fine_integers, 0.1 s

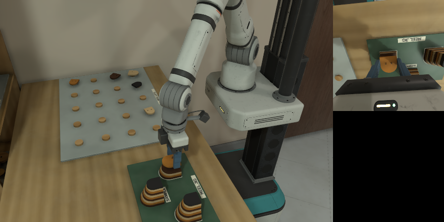R 449 380 70, 1 0 -100, -6 100 0, 47. Base. Camera 630 1005 709, -20 -79 -58, -97 25 0
44938,38049,6996,-919,31346,-28,4749,0,0,0

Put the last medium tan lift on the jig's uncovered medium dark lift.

44953,38007,5246,-924,31343,-24,3646,0,3,1
